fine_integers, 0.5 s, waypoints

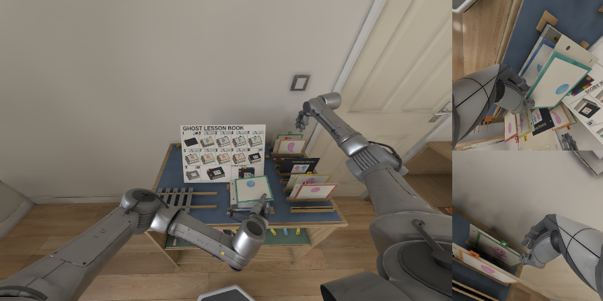R 781 -595 977, 0 0 -100, 98 -18 0, 19, tips 16 33 134, 24 68 136, 7 68 135, -11 69 131. L 442 -248 886, 76 -64 4, 4 11 99, 0, tips 17 -42 134, 25 -58 136, 7 -58 135, -11 -46 60. Base. Head -12 41. Camera 138 -21 1466, 73 -15 -67, -20 -98 0
78127,-59547,97717,24148,20088,-2,1860,1564,3305,13447,2449,6769,13557,653,6801,13527,-1089,6883,13109,44212,-24837,88627,13779,7314,6079,0,1706,-4152,13404,2500,-5768,13553,725,-5768,13472,-1068,-4622,6014,0,0,0,-2052,7238

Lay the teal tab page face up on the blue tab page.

78123,-59554,97717,24148,20088,-1,1812,1565,3325,13477,2450,6786,13562,651,6805,13525,-1090,6880,13112,44131,-24880,87865,13784,7305,6084,0,1869,-5837,12732,2311,-4562,13047,624,-5223,13161,-1065,-4580,6025,11,29,-2,-2053,7243
